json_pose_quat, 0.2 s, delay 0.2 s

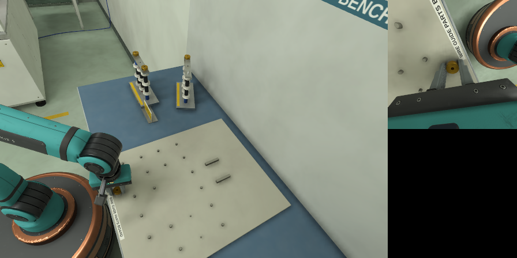R 351 -306 23, 0 1 -100, -90 44 0, 27. Base. Camera 304 -654 701, 48 45 -75, 76 -64 10
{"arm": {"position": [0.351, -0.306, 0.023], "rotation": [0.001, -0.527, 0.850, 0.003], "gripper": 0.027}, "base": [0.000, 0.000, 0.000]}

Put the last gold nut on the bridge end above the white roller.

{"arm": {"position": [0.352, -0.305, 0.037], "gripper": 0.000}}
